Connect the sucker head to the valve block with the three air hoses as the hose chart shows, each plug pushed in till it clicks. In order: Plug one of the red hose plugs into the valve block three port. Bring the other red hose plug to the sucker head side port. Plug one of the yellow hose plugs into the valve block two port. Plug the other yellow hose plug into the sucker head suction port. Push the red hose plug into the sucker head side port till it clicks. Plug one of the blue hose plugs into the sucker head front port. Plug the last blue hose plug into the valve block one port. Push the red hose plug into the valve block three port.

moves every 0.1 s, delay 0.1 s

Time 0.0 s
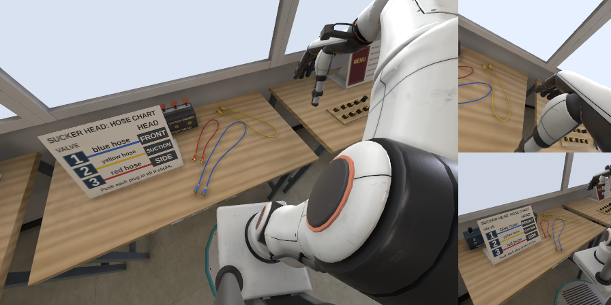C556 R572581378500600500490500600136t521485675i530648677m506649678r482650673l460647646e531529255

hold
Ri499500500m500498500
Ri497500500m500473498r500485502l500497502
Ri494500500m501437479r501441491l502469509
Ri493500499m502425446r502417458l509424494
Rm503448440r503433425l510416453
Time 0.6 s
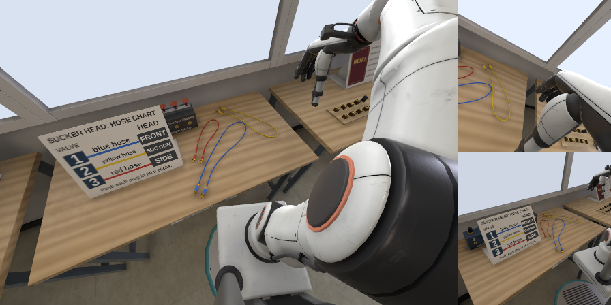C556 R572581378500600500490500600125t521485675i526649677m506613672r482622674l461636651e531529255

Rm502480460r502472437l506450436
R500500500m501496486l501488454
Rm500499492l500502481
Rm500500494r500500497
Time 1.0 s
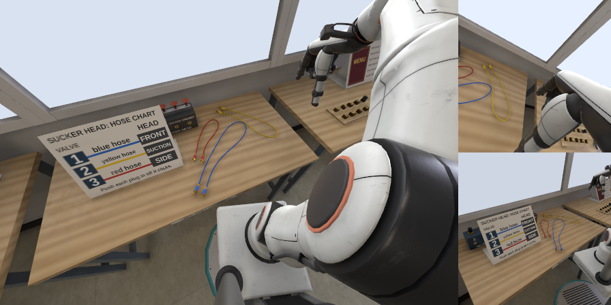C556 R572581378501600500490500600097t521484675i522643678m509562612r485557596l469554592e531529255

Rm500500495l501501496 B499503502
B498512507
R499499499 B496524515
B494535522
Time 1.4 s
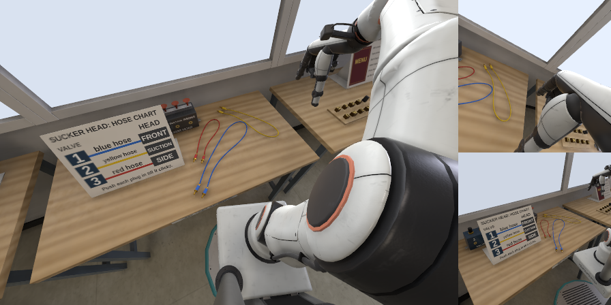C556 R572581378500600500490500600097t521484675i522643678m509562606r485557593l470555585e531529255

B491544528
B489552533
B488558537
B487563540
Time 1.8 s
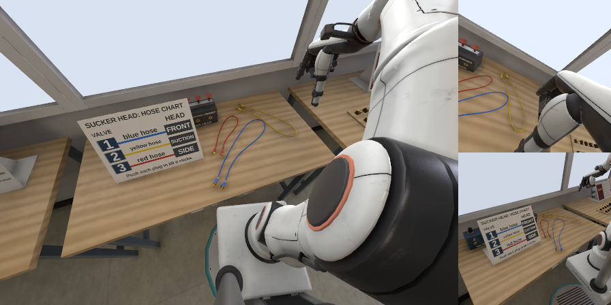C556 R572581378500600500490500600097t521484675i522643678m509562605r486557593l470555585e531529255

B487564541
B487562540
B487560539
B489555535
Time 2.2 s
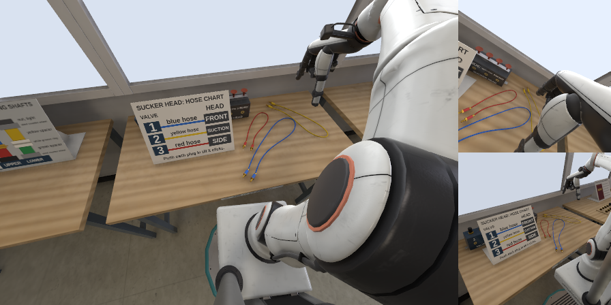C556 R572581378501600500490500600097t521484675i522643678m509562605r486557593l470555585e532529255

B491548531
B492539525
B494529518
B497517511
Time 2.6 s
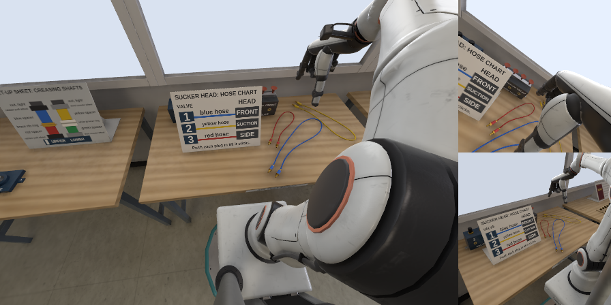C556 R572581378501600500490500600097t521484675i522643678m509562605r486557593l470555585e532529255

hold
hold
hold
hold
